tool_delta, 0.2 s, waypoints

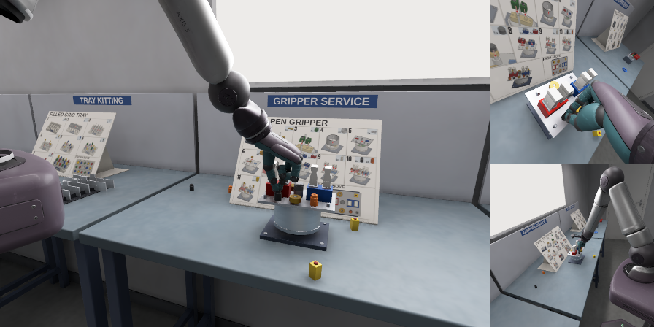R 77 181 555, -2 98 18, 99 -1 14, 0, tips 15 40 124, 17 50 125, 7 44 72, -10 41 64, -21 39 58. Base. Camera 311, 0 23 97, 100 -1 0

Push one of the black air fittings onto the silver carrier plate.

R497497514501500500501t502523490i504478489m500500497r500500497l501500498 B500500500
